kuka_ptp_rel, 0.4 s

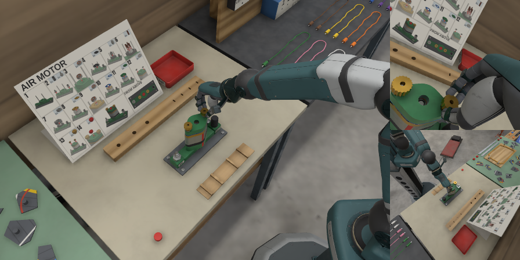R joints 47 19 112 10 15, 463 -398 163, 16 6 -98, 51 -86 3, 16, tips 12 31 124, 21 63 125, 4 61 124. Torso joints 630. Base. Camera 514 238 964, -2 -58 -82, -100 3 0

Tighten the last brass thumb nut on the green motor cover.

PTP_REL {A1 0.82, A2 -1.33, A3 5.20, A4 -8.27, A5 17.43}
GRIP(0.8)
SET_thumb({thumb_x 2.1, thumb_y -0.3, thumb_z -0.2})
SET_index({index_x 0.1, index_y -1.0, index_z 0.0})
